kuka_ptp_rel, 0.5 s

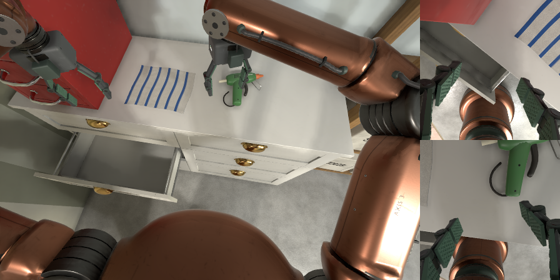R joints 130 41 -76 88 115 -98 53, 661 20 131, 1 -1 -100, 41 -91 1, 92. L joints 149 102 -102 116 120 -103 68, 546 414 148, 1 0 -100, 41 -91 0, 89. Torso joints 126. Camera 282 10 587, 38 6 -92, 16 -99 0

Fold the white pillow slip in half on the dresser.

R: PTP_REL {A1 -0.93, A2 -12.32, A3 2.21, A4 -5.67, A5 -4.17, A6 1.10, A7 -27.84}
R: GRIP(27.0)
L: PTP_REL {A1 -2.87, A2 -7.74, A3 -6.48, A4 -3.05, A5 -2.57, A6 10.38, A7 33.12}
L: GRIP(27.3)
